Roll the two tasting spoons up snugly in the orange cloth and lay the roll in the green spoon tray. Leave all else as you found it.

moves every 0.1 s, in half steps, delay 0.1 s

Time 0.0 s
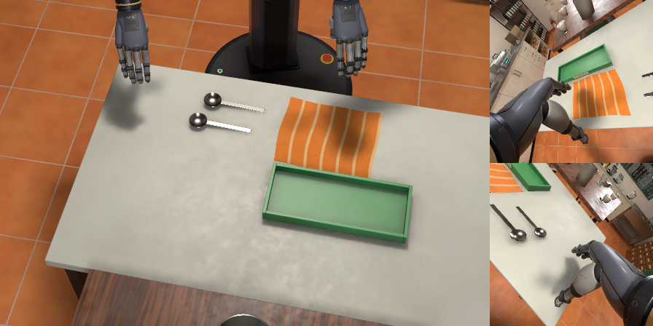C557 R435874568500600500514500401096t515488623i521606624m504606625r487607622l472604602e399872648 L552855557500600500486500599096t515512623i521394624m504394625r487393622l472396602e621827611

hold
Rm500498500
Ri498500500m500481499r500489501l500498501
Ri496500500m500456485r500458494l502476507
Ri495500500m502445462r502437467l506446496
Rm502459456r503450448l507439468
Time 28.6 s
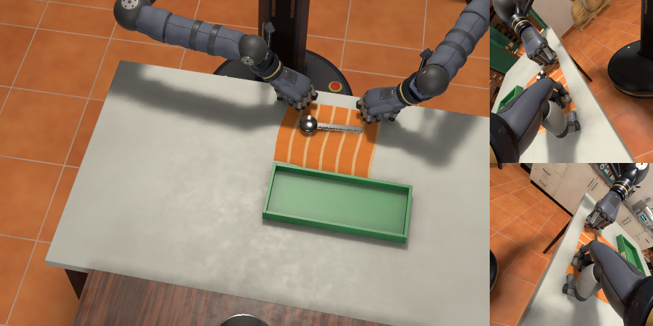C557 R530905559503600499597496478008t517529605i519561607m506543574r490540566l479539559e430855589 L579905547498600499597502478008t517471606i518439607m506457574r490460566l478461559e644855604

R507512497t501504501i500497501 L493510503t500497500i500504501
R505510499i500497501 L493510503t500497500i500504501
R507510500t500504501i500497501 L492510502t500497501i500503502
R507512500t500504501i500497502 Lt500496501i500503502
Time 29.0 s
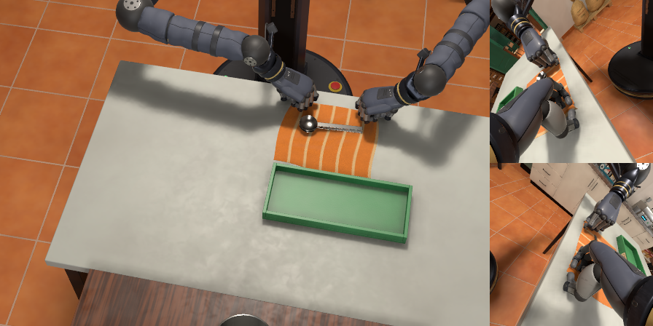C557 R531905559503600499597497478002t517533605i519556606m506543574r490540566l479539559e431855589 L577905547498600499597502478002t517467606i519444606m506457574r490460566l478461559e644856604

Rt500504501i500497502 Li500503502
Rt500503501i500497501 Lt500497501i500503501
Rt500503501i500497501 Lt501497500i501503500
Rt500503500i499501501 Lt501496500i500499501
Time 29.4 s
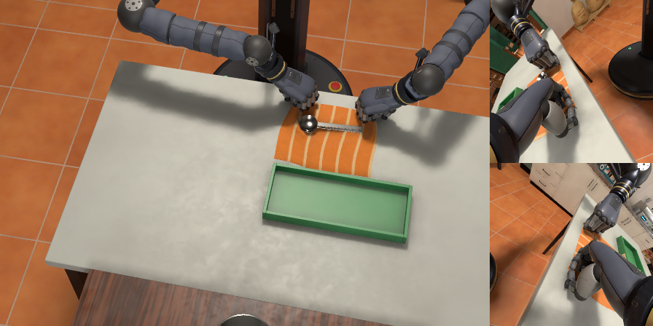C557 R532905558504600499597496478000t517537606i519552607m506543574r490540566l479539559e432855589 L576905547497600500597502478000t517464606i519448607m506457574r490460566l478461559e644856604

Rt500504500 Lt501496500
Lt500495500
Rt501504500i500501501 Lt501499499i500501500
Rt501501499i500499500 Lt501496498i500504499m500500498r500500498l501500499
Rt501503498i501497499m500500498r500501498l500500499 Lt502494496i501507497m500500497r500500497l501500497
R501500498t501504498r500500498l500500498 L500510500t501492496m500500497
R499498497t500499500i499503501r500500499l500500499 Lm500500497r500500497l501500497
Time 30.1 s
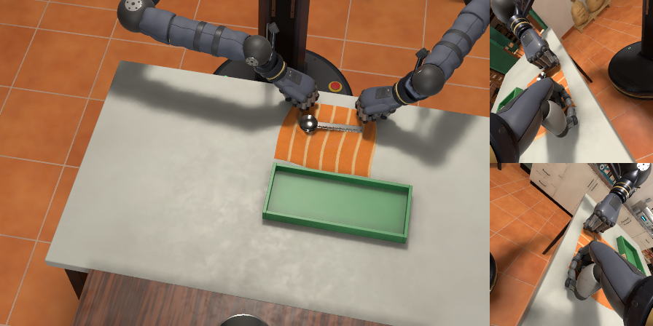C557 R532905558504600499597496478000t517539605i519553606m506543574r490540565l479539559e432855589 L576905548498600500597502478000t517462606i519448606m507457572r490460565l479461558e644856604

R497500498501500503500t500491502i498511501m500500501r500500501l500500501 Lm500500497r500500497
R492500498t500488500i498516501m500500502r500500502 Lm500500497l501499498
R491500499t500488501i498515501 Lm500500497r500500497l500500498
R490500501i499511500 Lm500500497l500500498
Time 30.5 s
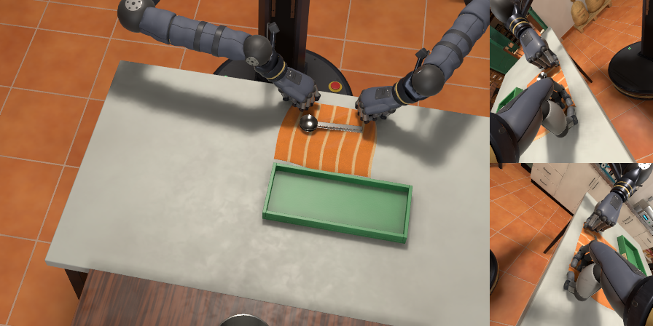C557 R531905558502600500597498478006t517532606i518562607m506543573r490540565l478539559e432854588 L576905548497600500597502478000t517462605i519449606m507456569r490460561l479461555e644856604

R492500502i499506500 Lm500500497r500499497l500500498
R493502500i499502500 Lm500500497l500499498
R493502500i500498500 Lr500499498
R491500499i500497500 Lm500499498r500499498l500499499
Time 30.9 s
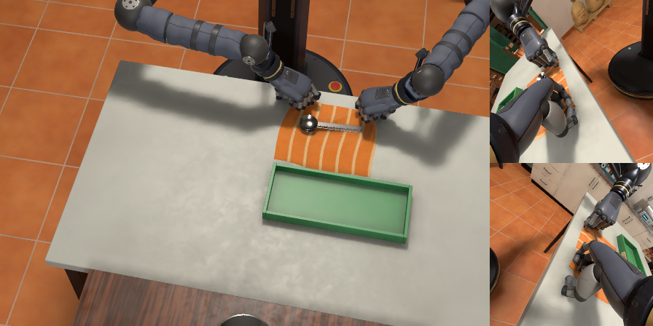C557 R529905559502600499597498478018t517525607i517573608m506543574r490540566l478539559e430854589 L576905548497600500597502478000t517462605i519449606m507456565r490459558l479460552e644856604

R491500499t499500500i500497500 Ll500499499
R496502500 Lr499499499
Ri500499500 Lr499499499l500499499
Lr500498499
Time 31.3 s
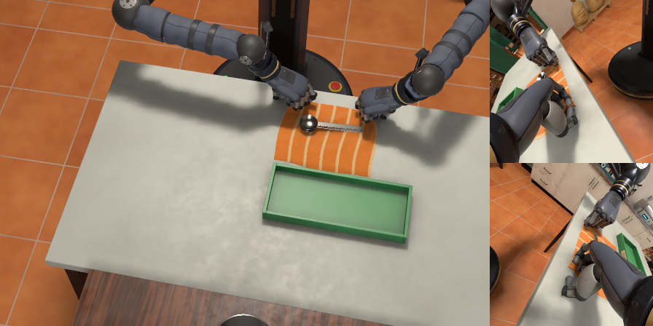C557 R528905559502600500597498478016t517525607i517569608m506543574r490540566l478539559e428854590 L576905548497600500597502478000t517462605i519449606m507455563r490458556l478459551e644856604

hold
Rt501500500
hold
hold
R501502498t500499500
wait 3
R501506498
R501512498
R500516500
Rt500501501i500499501
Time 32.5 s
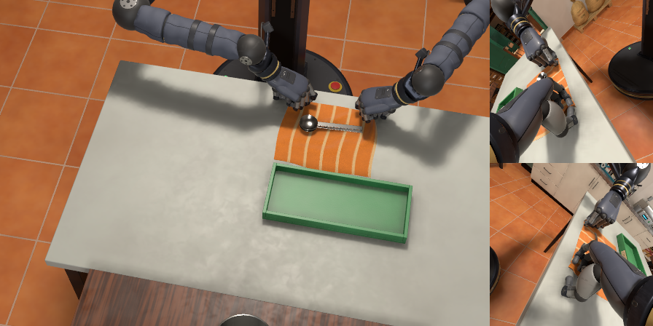C557 R528905559502600499597498478016t517524606i517569607m506543574r490540566l478539559e429854590 L576905548498600500597502478000t517462606i519449606m507455563r490456556l478458550e644856604

R503514499t500504501i500496501
R505512499
R507512497t500504501i500496501
R507514497t501503501i501496501
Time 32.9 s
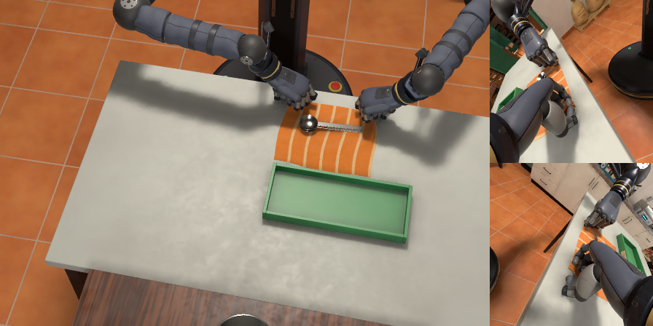C557 R529905559502600499597498478013t517526606i517566607m506543574r490540566l478539559e429855590 L576905548497600500597502478000t517462605i519449606m507455563r490456556l478458550e644856604

R507512497i500496501
R508512498t500498501i500496501
R508512498i500496501
R508512498i500496501
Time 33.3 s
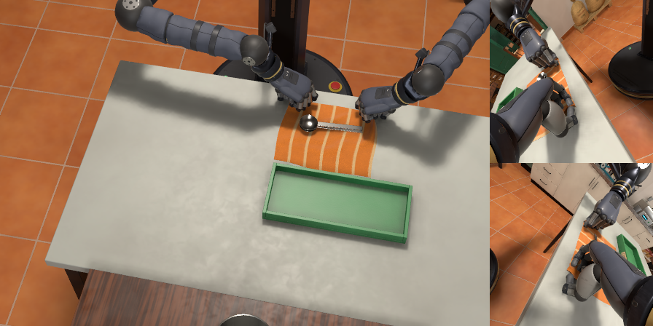C557 R530905558502600499597498478009t517528606i518560607m506543574r490540566l478539559e430855589 L576905548498600500597502478000t517462605i519449606m507455563r490456556l478458550e644856604

R508512498i500496501
R508512498i500496501
R505514499i500496501
Ri500497501
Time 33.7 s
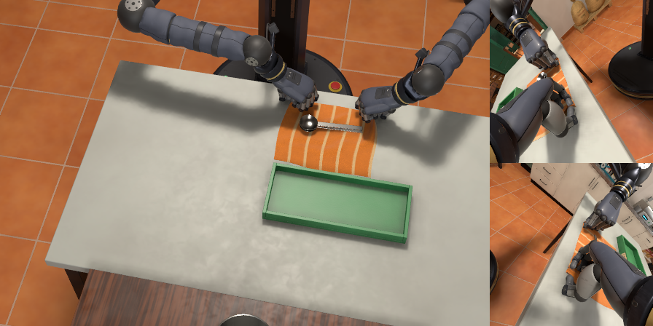C557 R532905558502600499597498478007t517526606i519554607m506543574r490540566l478539559e432855588 L576905548498600500597502478000t517462605i519449606m507455563r490456556l478458550e644856604

R500512500i500497500
Ri500497500
Ri500497500
Ri500497500
Rt501502500i500499500
Rt501506499i501497498m500500498r500501498l501500498
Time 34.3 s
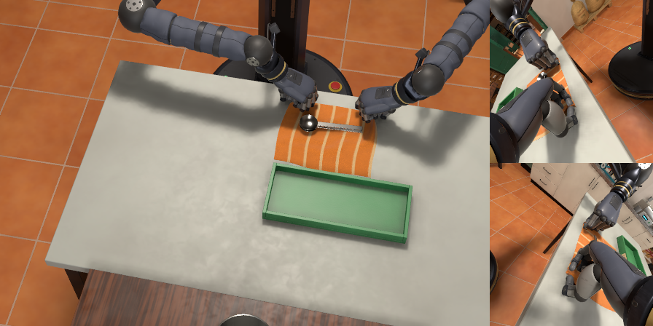C557 R532905558502600499597498478005t517526606i519550607m506543574r490540566l478539559e432855588 L576905548497600500597502478000t517462605i519449606m507455563r490456556l478458550e644856604

Rt501509498i501494497m500500497r500500497
Ri501494497m500500497r500500497l501500497
Rt501506498i501493497m500500497r500500497
R499510502t501505498m500500497r500500497l501500498 L502510501
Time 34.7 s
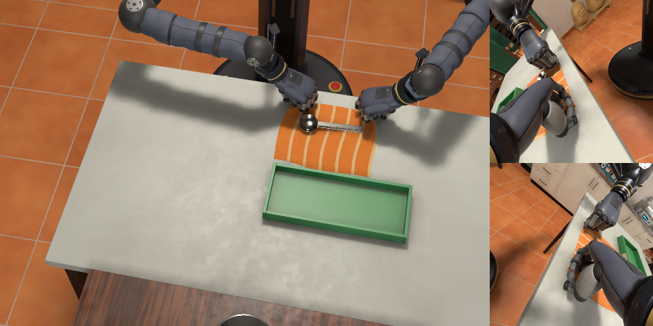C557 R532905558502600499597498478000t518534605i520548606m506543571r490540563l479539556e432855588 L576905548497600500597502478000t517462605i519449606m507455563r490456556l478458550e644856604

R501508510t500505498m500500497r500500497l500500498 L505506508
R501506517t500505497i501492496m500500497r500500497l500500498 L507504516
R501502522t500506497m500500497l500500498 L508500521
R502500524m500500497r500501497l500501498 L510498522503500499500
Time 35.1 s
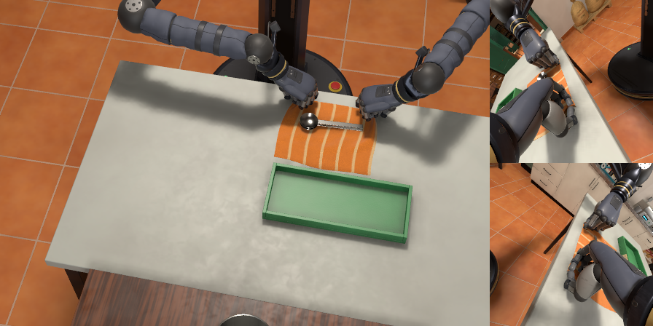C557 R532905560502600499597498478000t518535606i520548606m507543567r490540560l479539554e432855589 L577905550498600500597502478000t517462606i519448607m507455563r490456556l478458550e645855605

R502498524501500498500m500500497l500501498 L510496522
R501494517t501507496m500501498 L506492517t502492496i501507497
R500482500m500501498r499501499l500501499 L502486501
R497470482 L498480485
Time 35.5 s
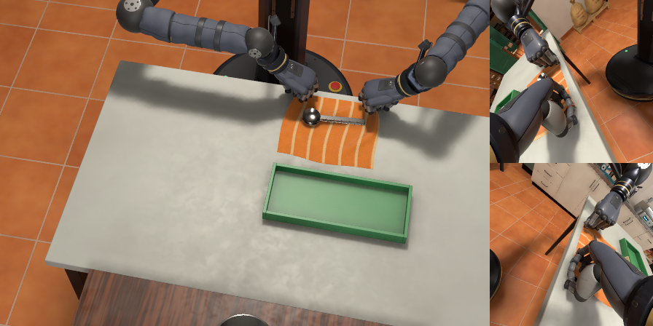C557 R533903564503600500597497478000t517535606i520548607m507544564r490541557l479541552e431855589 L579903553498600501597502478000t517462606i519449607m507455563r490456556l478458550e647854608

R492462463m500501499r500501499l500501499 L494474471
R491462448r500501499 L491472460
R489472440 L491478453
R488486435r500501499 L490490450
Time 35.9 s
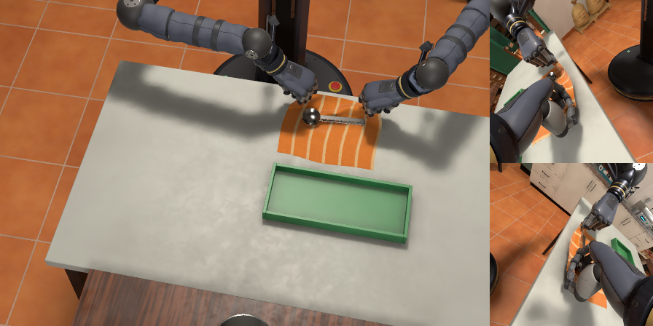C557 R531896555503600500597497478000t517535606i520548607m507545563r490542556l478542551e432851588 L577898547498600501597502478000t517462606i519449607m507455563r490456556l478458550e644854604

R488508435 L490506450
R488524442e517508494 L491516453
R492532455e517508494 L494522464
R494526471i501493495 L497520477r499500500
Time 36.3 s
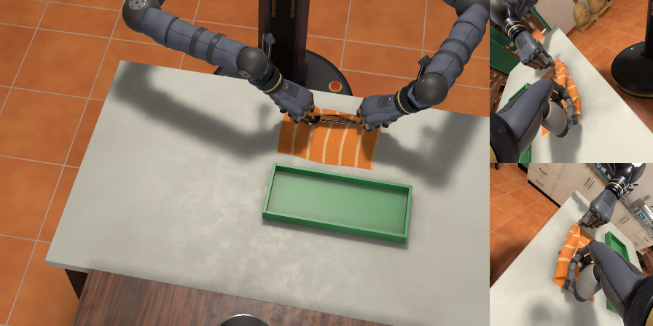C557 R529899542503600500597497478000t517535606i520548607m507545563r490543556l478542551e435852586 L576900536498600501597503478000t517462606i519449607m507455563r490456556l478458550e638856596

R493516489t501502498i500501498m500499503r500499502l500499501 L502510489t501497498i500500499m500500502r500502502l500501501
R492504498t500495500i498513501m500499506r500498506l501499503 L507502497t501506501i499489500m500501507r500504505l501502506
R492500502t500491500i497520501m500499510r500497507l501498507 L507500500t500512500i498483501r500501506l501503506
R492500502t500490501i497519502m500499508r500499507 L507500500t500513500i498484501r500501505l501501507
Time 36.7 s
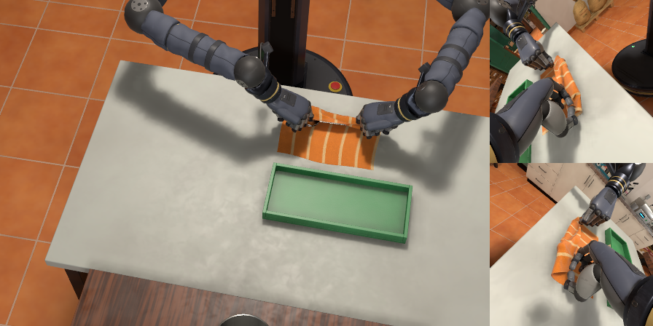C557 R528901540503600500597497478002t518533606i519555606m507544567r490541559l479540553e436853586 L576902534498600501597502478000t517464606i519443607m507456567r490460559l478460554e635857594

R492500502i498510501m500500505r500500505l500499504 L508500498t500508500i499492500m499500506
R493500503t500498500 L508500498r500500502l500500502
R496500502l500500502 Lr500500502l500500501
Lr500500502
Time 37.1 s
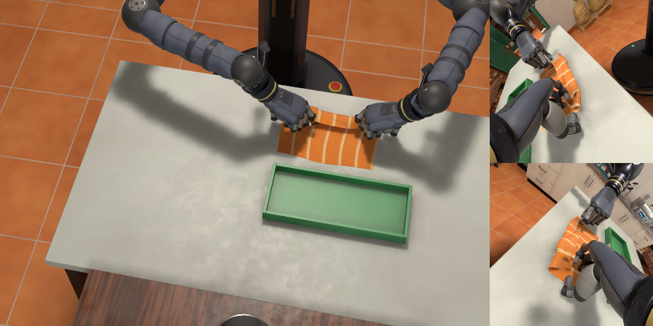C557 R526901540503600500597497478016t517525606i517569608m507544574r490540566l479539559e435853587 L578902533498600501597502478016t517475607i517431607m506457574r490460564l479461559e636857594

Lr500500502
hold
Lr500500501
hold
R499500502
R499498502
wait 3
R494486499 L503486495
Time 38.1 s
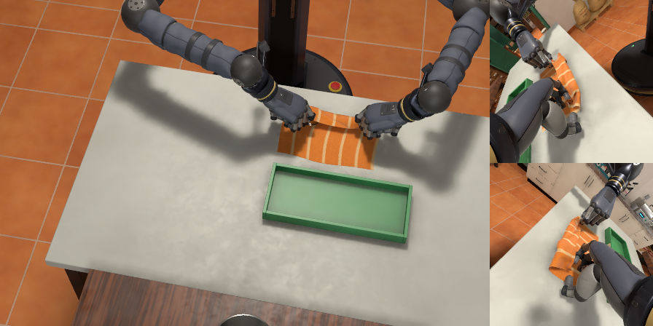C557 R526901540503600500597497478016t517525606i517569608m507544574r490540566l479539560e434853587 L578902533498600501597502478016t517475607i517431607m506457574r490460566l479461559e636857594

R489476496 L504474486
R484478476500502500500 L495474462500502500500
R483486455502504501500 L482484436500504500500e446488447
R482492440500504500500 L473490416500504500500e423484434
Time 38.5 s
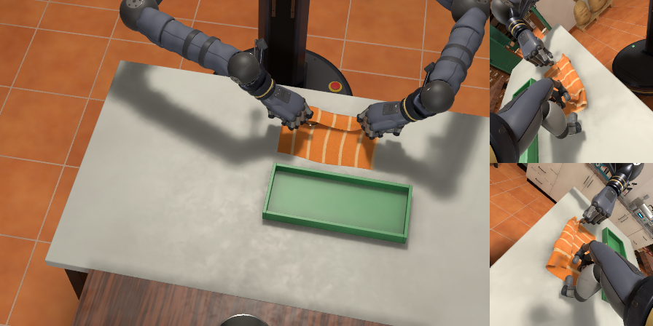C557 R523897537503600500597497477016t517525606i517569608m507544574r490540566l479539560e435851586 L578897528497600501597503477016t517475607i517431607m506457574r490460566l479461559e630855588

R481496438499504502500 L470494413500504500500e408482432
R484508449499504502500 L475508429497504501500e418486447
R490522466 L484522453
R495534485 L493532477
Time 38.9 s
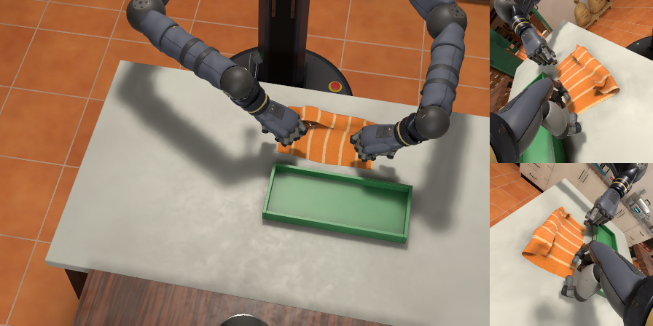C557 R520897526502600500597498474016t517525606i517569608m507544574r490540566l479539560e439851585 L572897512497600501597504474016t517475607i517431607m506457575r490460566l479461559e615852577

R500534496 L498532492
R500522500 L500522500
L500508500
hold
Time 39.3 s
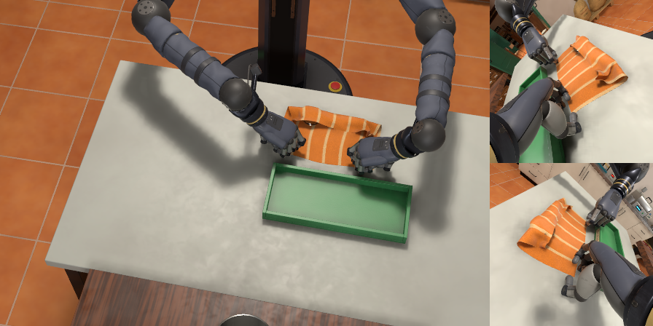C557 R519904524502600500597498474016t517525606i517569608m507544574r490540566l479539560e441854585 L571903509497600501597503474016t517475607i517431607m506457575r490460566l479461559e610854575

hold
R501500498
R502504489500496500500 L503506499501496498500
R501510482499492497500 L505512499501494498500
R501516487 L504518500
